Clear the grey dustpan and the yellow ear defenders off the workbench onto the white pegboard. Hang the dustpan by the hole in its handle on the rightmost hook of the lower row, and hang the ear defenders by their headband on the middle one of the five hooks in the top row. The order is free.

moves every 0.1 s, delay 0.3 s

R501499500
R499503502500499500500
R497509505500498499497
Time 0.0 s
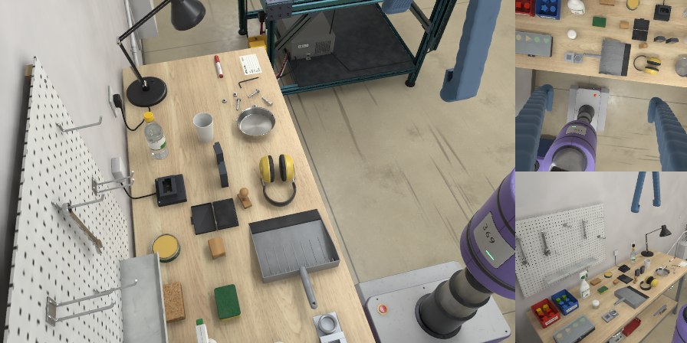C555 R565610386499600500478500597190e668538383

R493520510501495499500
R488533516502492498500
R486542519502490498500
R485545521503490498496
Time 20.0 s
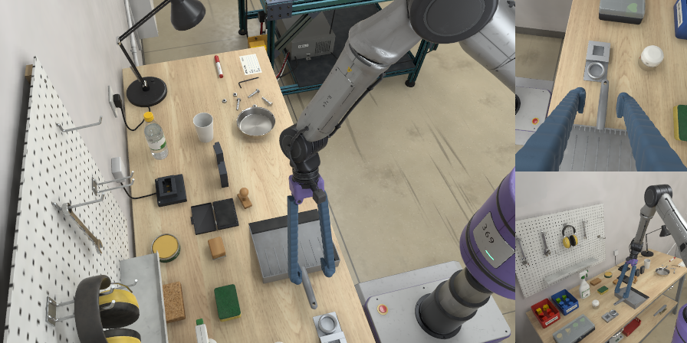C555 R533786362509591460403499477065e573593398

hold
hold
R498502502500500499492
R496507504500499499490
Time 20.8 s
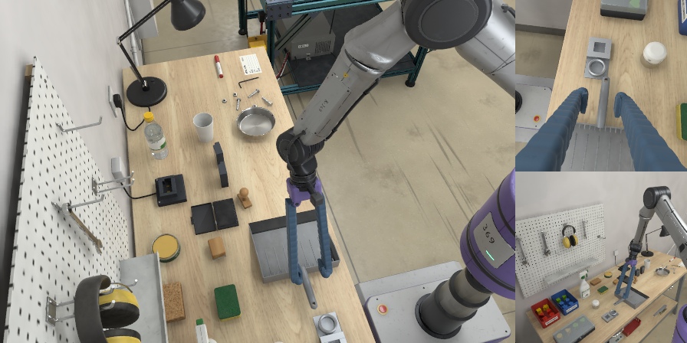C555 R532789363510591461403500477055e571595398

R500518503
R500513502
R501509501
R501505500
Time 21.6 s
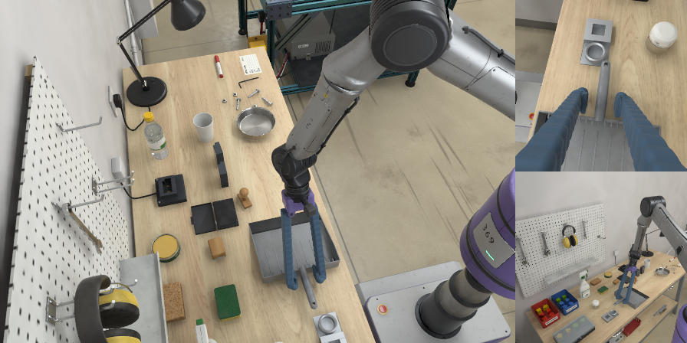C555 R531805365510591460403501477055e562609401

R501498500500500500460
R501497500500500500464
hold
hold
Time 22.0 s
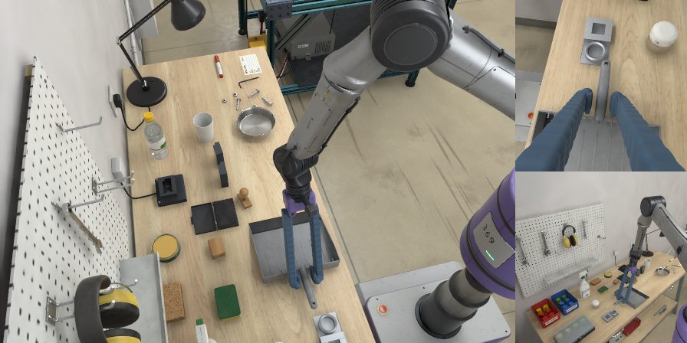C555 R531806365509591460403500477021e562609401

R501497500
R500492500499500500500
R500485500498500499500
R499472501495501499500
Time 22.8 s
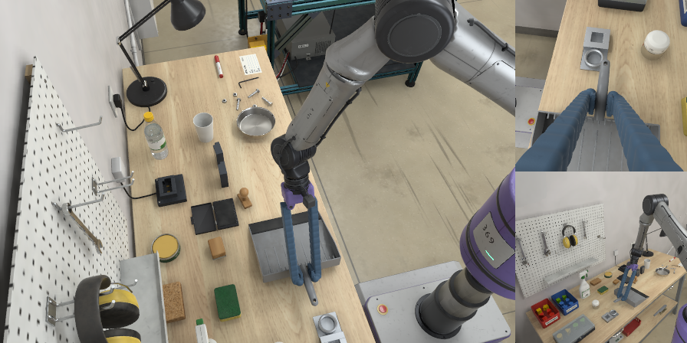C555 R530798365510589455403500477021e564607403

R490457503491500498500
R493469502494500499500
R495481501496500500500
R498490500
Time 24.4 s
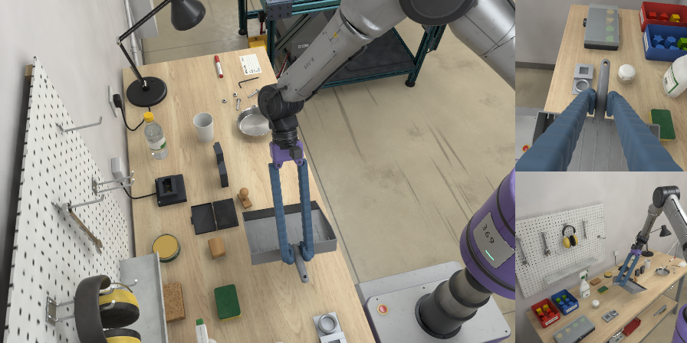C555 R521765367509579440401499485021e574596414

R470465514500518503500
R469467515500518503500
R468468515500518503500
R468470515499518503500
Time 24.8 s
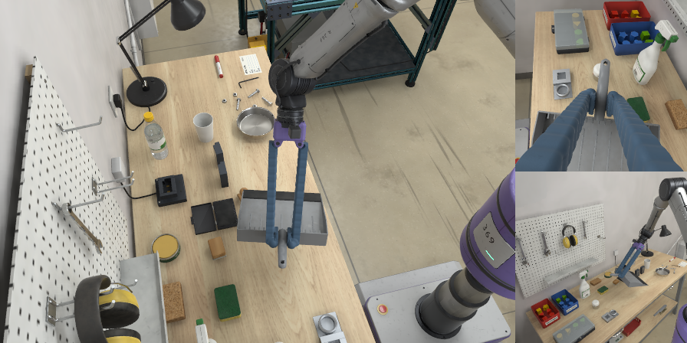C555 R508750373489579440401496513021e586583415

R467471516499518503500
R467472516499518503500
R467473516499518503500
R467473517499518503500
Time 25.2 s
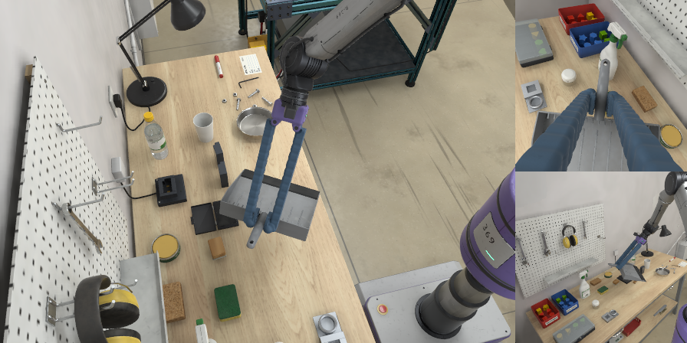C555 R496738379472577443407493536021e592577415

R467473518499518503500
R467473517499519504500
R467473516498519503500
R468473516498519503500
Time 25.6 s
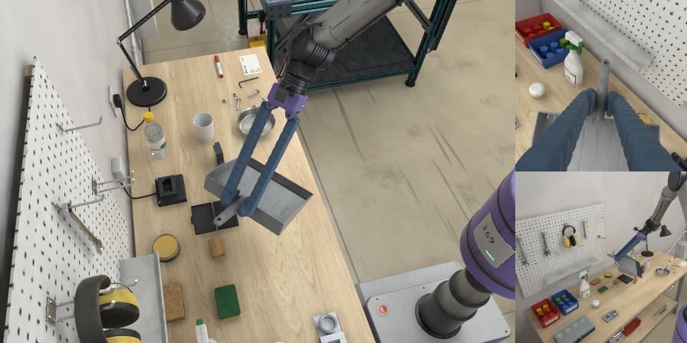C555 R479726387453574451422492562021e599570414

R467474517499518503500
R467475515499518503500
R467476512498518502500
R471479509498516502500
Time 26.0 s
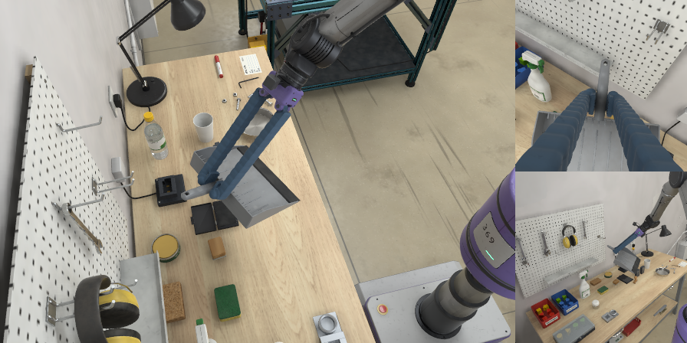C555 R466717393440570461440492579021e602567411

R476484505499512502500
R483489503500508502500
R490492501500505501500
R496495500500503500500
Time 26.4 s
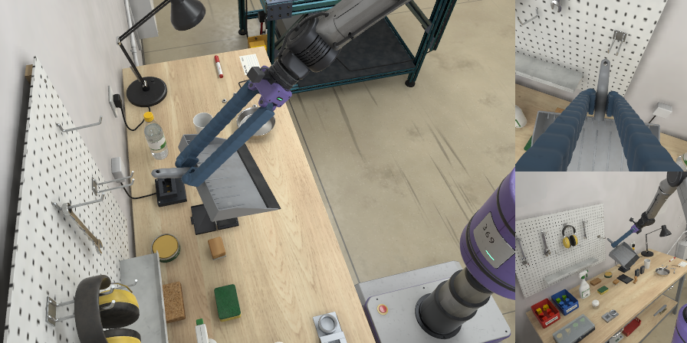C555 R452708398429566476462494592021e604565404

hold
hold
hold
R500497500
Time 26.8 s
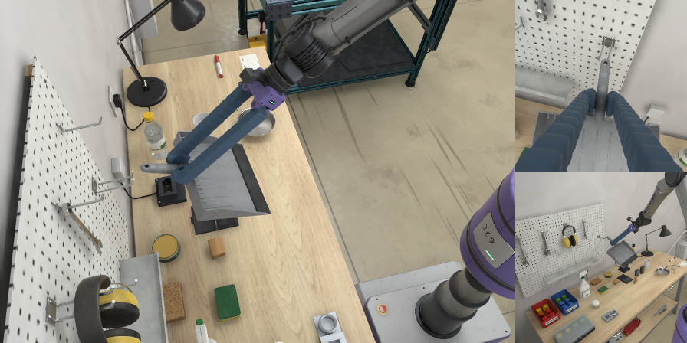C555 R448706398428566479467494594021e603564402

R497495500
R494493499
R492492499500500500500
R491494498
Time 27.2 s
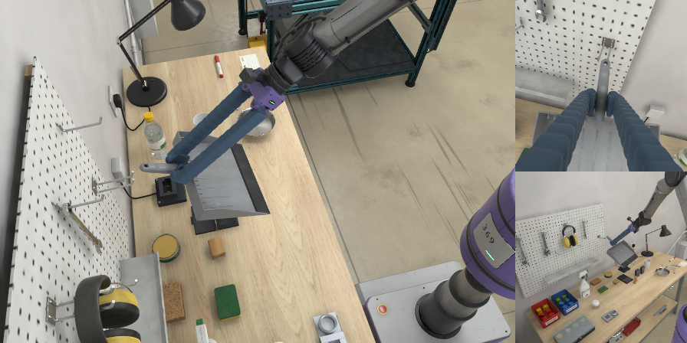C555 R448706398428566479467494594021e603565402

R491498498499500501500
R494501499
R497502500
R499503500
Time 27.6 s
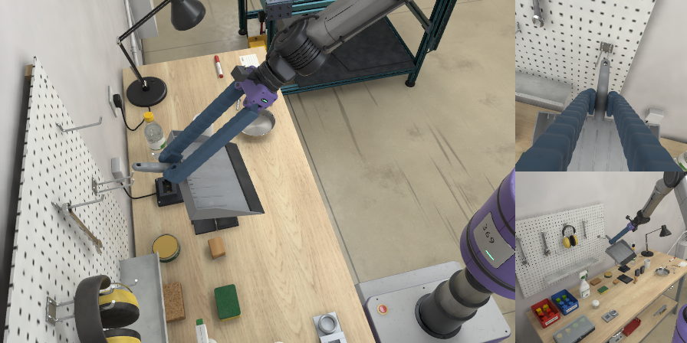C555 R443705397427565478467494594021e601566402

R499503499
R499503499
R500502499
R501501500
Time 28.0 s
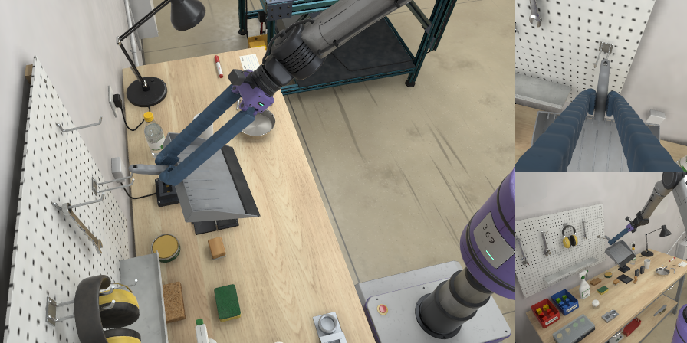C555 R442707397427565478467495594021e599568402

R501499500
hold
R501498500501500499500
hold
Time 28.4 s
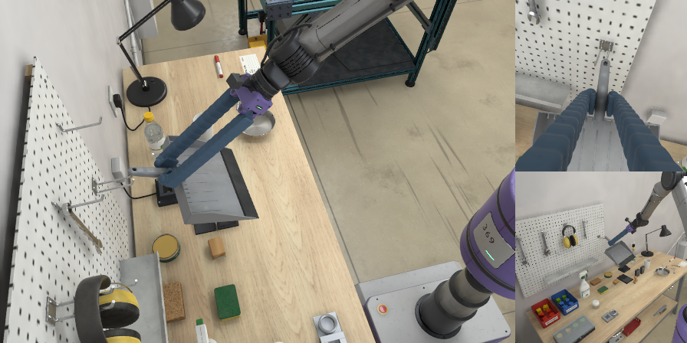C555 R441709397427565478467495594021e598569402

hold
hold
R503497500
R502498500
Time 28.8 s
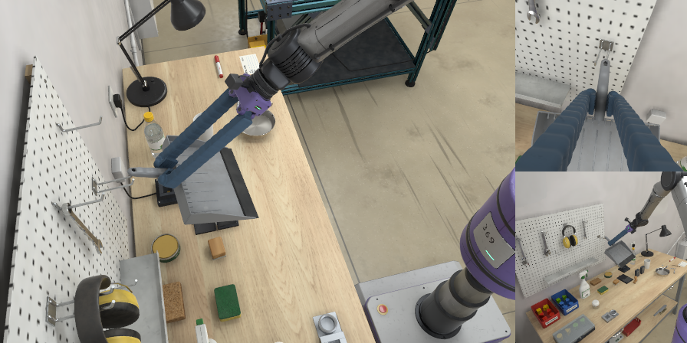C555 R441709397427565479467494594021e597569402

R501499499500500500500
R500501499
R500503500500500501500
R499504499499500502500
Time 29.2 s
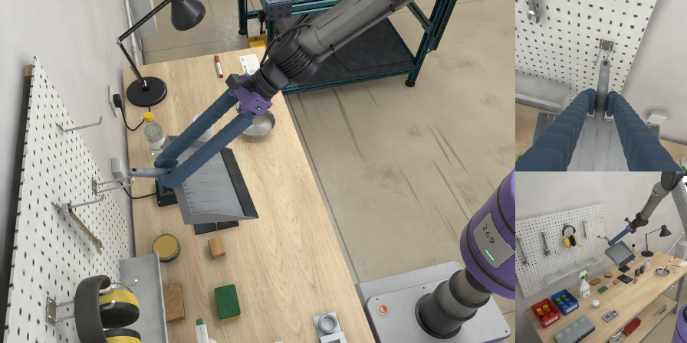C555 R441709397427565478467494594021e597569402

R498505499499500502500
R498505498499500503500
R498504499499500504500
R499503499499500506500
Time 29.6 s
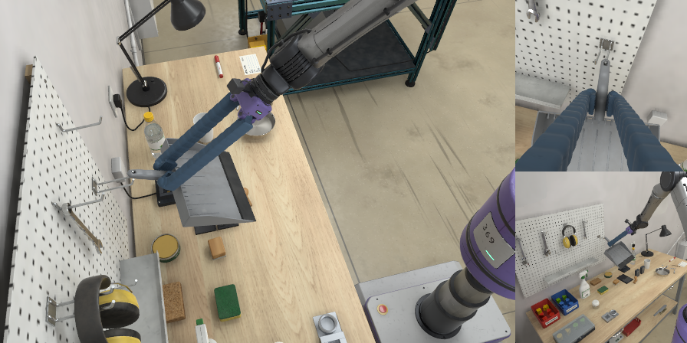C555 R440711396425563478467494594021e596570403

R498503499499500507500
R497504499498500508500
R496505499497500509500
R495505500497500511500
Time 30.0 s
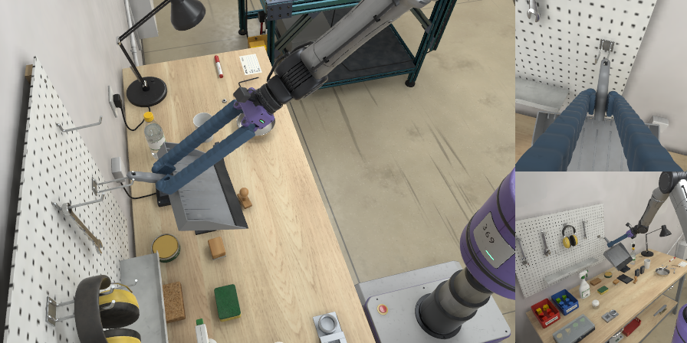C555 R438714396420556476467493594021e593573404

R495506500498500511500
R495506499498500511500
R495505499497500511500
R495505499497500510500
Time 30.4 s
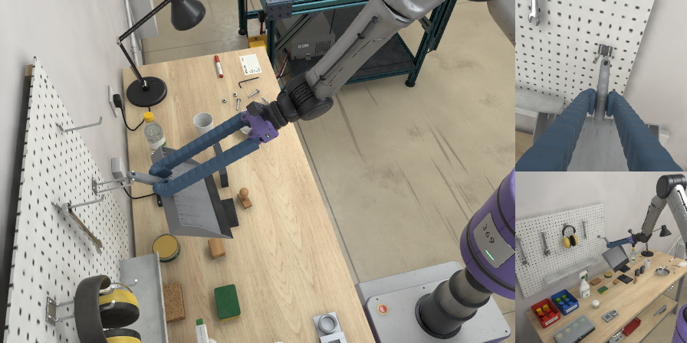C555 R435718395411539474469491595021e583584409

R494504499497500510500
R494504499497500510500
R493503499497500511500
R492502499497500511500
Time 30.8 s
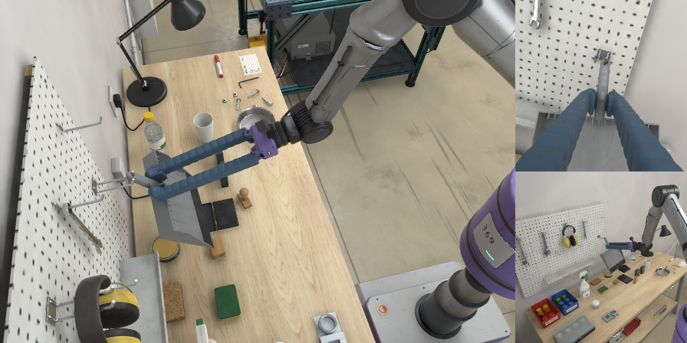C555 R431720394406521473471490595021e572598412

R492501498497500511500
R491500498497500510500
R491499498498500509500
R491499498498500507500
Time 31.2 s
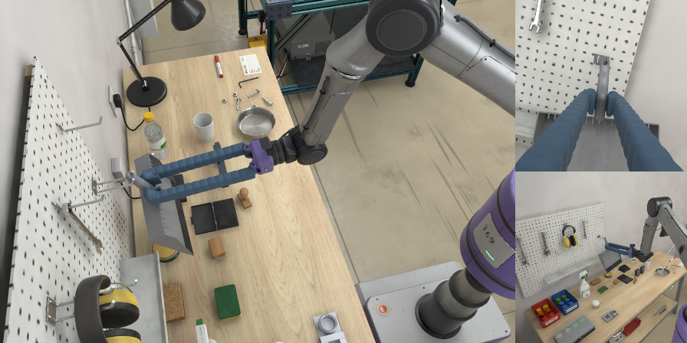C555 R428722393404504473473489596021e563612413

R491498498498500506500
R492498498498501504500
R493498497497502502500
R496498497497501499500
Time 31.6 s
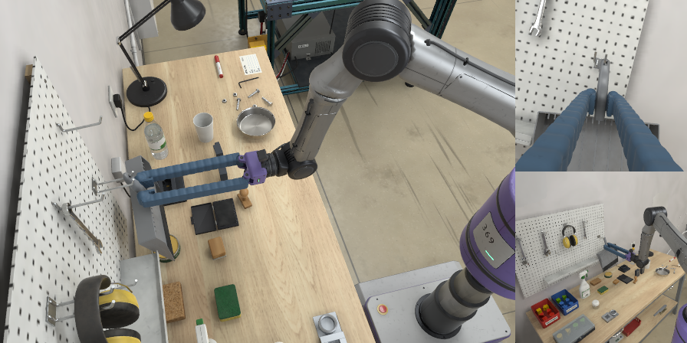C555 R423723392404491472473488596021e556628414

R499498498497500499500
R500498499
hold
hold
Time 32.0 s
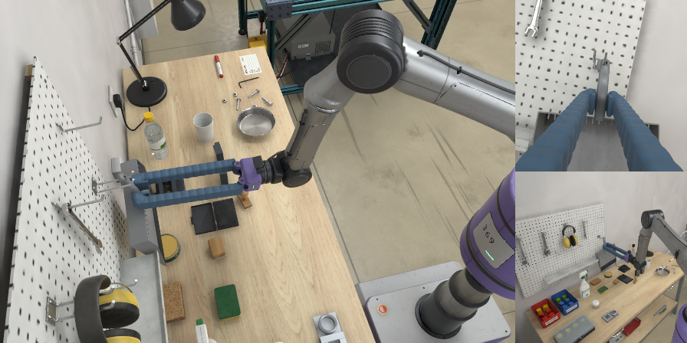C555 R421723391404488474475491596021e553633412

hold
R501498501499501501529
R501498500
hold
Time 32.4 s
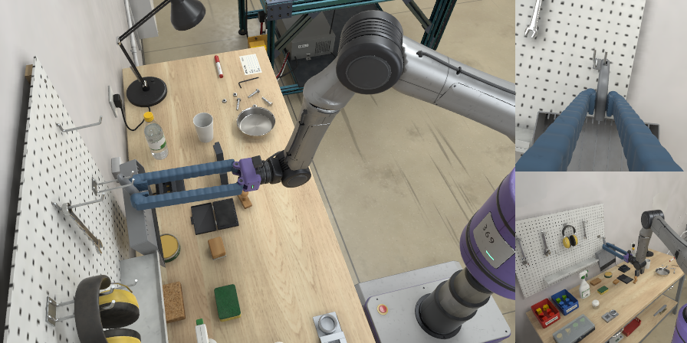C555 R420723391404487474475492596021e553633411

hold
R503498500500500499506
R507497502
R515494504501500498507
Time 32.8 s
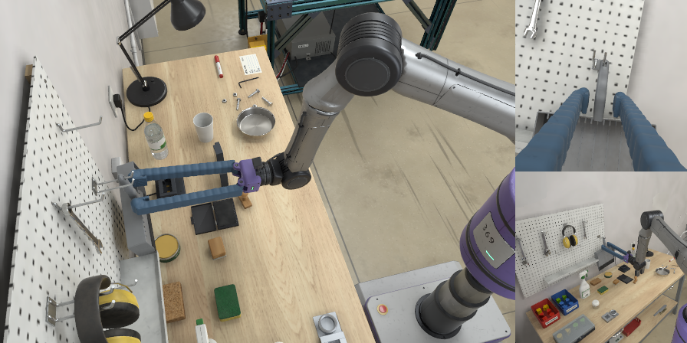C555 R420723391404486475476493597050e553634411

R528491506502500495500
R540488508502500492506
R545485510502500492500
R543487510502500492500
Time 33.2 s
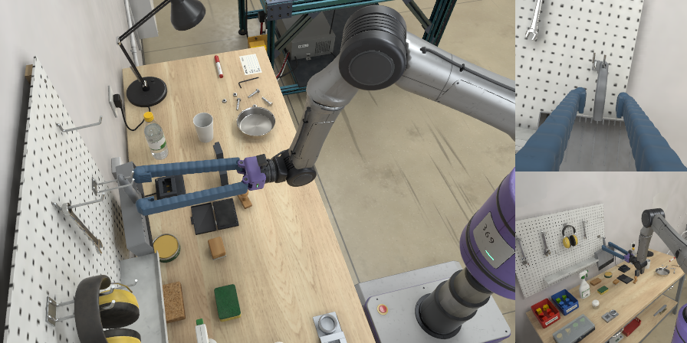C555 R425722392404489475476492597063e554631412

R531491507501499494500
R520493504501499496500
R509496503
R504498500500499500504
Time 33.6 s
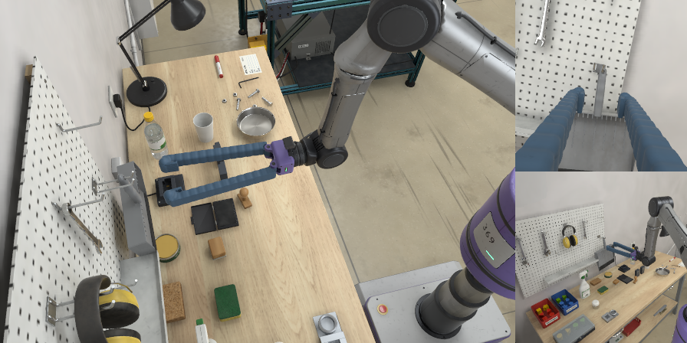C555 R444717396403502476476492597069e566608416

hold
R500497501500500500500
R501497501500500500497
hold
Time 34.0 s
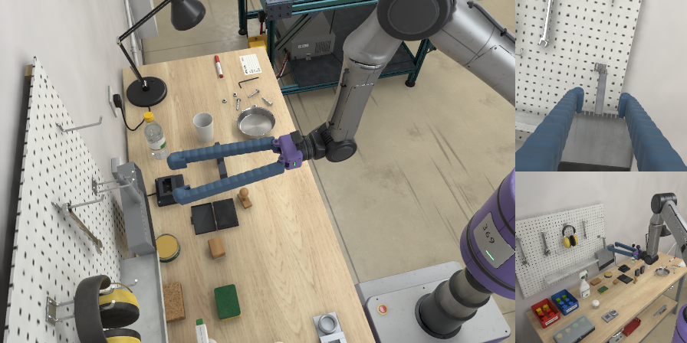C555 R446717397403504476475492597073e568606417

hold
hold
R501497500
hold
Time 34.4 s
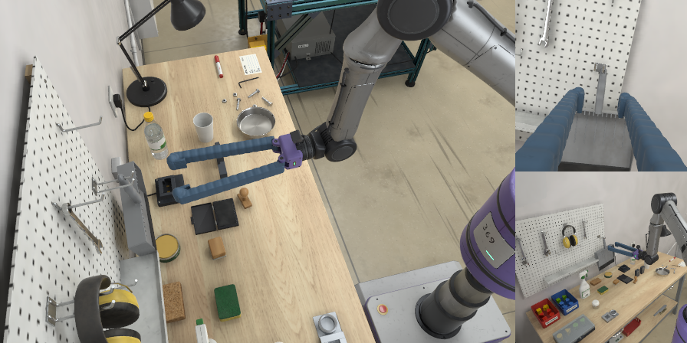C555 R446717397403504476475492597070e568606417

hold
hold
hold
hold
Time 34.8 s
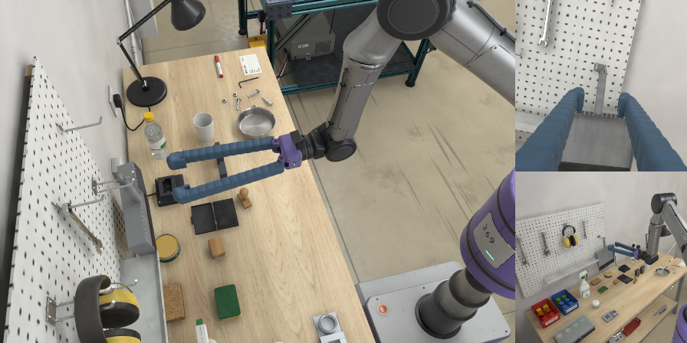C555 R446717397403504476475492597070e568606417

hold
hold
hold
hold
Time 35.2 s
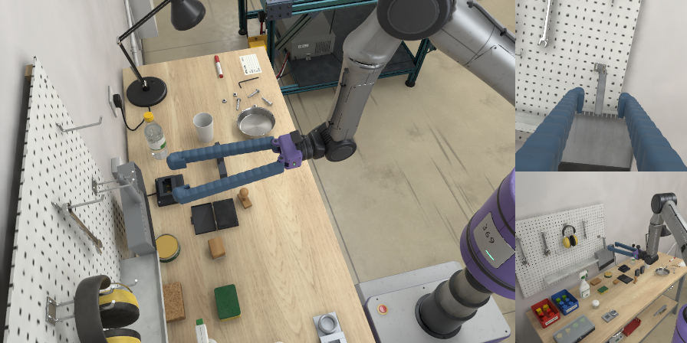C555 R446717397403504476475492597070e568606417

done
